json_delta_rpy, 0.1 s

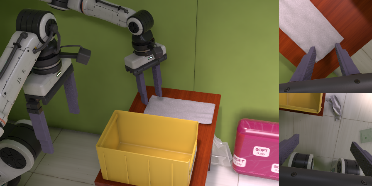R 371 32 553, 0 0 -100, 0 -100 0, 128. L 488 394 394, 10 -2 -99, -59 -81 -4, 48. Camera 752 -518 1107, -26 76 -59, 96 28 -6

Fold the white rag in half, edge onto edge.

{"left": {"position": {"x": -0.5, "y": -0.2, "z": 0.4}, "rotation": {"roll": 0.4, "pitch": 0.8, "yaw": -7.6}}}
